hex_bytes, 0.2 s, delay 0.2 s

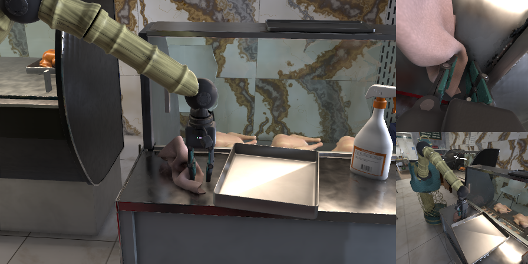R 8 589 1116, 0 100 0, 100 0 -9, 32. Camera 1493, 0 39 92, 100 0 0

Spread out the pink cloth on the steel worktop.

8057D58077F77FF7FDEE1
